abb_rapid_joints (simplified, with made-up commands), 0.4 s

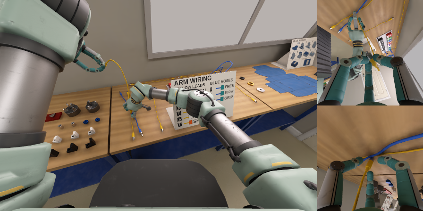R joints 78 -5 -91 66 -127 69 95, 573 183 40, 24 38 -90, -77 64 7, 41, tips 0 -28 147, 25 15 147, -25 14 147. L joints 126 -10 117 79 34 133 -86, 569 260 353, 21 -61 -77, 95 32 0, 7, tips 0 15 146, 7 -7 142, -5 -8 142. Torso joints 392. Base. Head 0 46. Camera 108 2 578, 69 0 -72, 0 -100 0
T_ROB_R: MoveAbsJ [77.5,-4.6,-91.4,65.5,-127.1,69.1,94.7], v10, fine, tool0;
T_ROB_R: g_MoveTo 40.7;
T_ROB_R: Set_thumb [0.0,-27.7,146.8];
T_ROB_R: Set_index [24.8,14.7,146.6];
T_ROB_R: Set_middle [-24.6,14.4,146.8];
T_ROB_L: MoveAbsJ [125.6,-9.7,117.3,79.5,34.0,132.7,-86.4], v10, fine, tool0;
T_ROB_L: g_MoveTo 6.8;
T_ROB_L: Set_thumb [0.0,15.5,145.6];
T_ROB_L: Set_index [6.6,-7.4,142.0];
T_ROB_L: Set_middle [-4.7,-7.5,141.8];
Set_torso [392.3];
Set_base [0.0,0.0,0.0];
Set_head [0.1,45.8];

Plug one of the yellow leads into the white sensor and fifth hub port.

T_ROB_R: MoveAbsJ [76.8,-5.4,-91.5,63.6,-127.2,68.1,94.1], v30, fine, tool0;
T_ROB_R: g_MoveTo 17.5;
T_ROB_R: Set_thumb [0.0,-13.8,143.7];
T_ROB_R: Set_index [10.3,6.4,142.3];
T_ROB_R: Set_middle [-10.2,6.0,142.5];
T_ROB_L: g_MoveTo 6.1;
T_ROB_L: Set_thumb [0.0,-6.6,132.8];
T_ROB_L: Set_index [-10.9,6.7,127.5];
T_ROB_L: Set_middle [11.8,6.6,127.9];
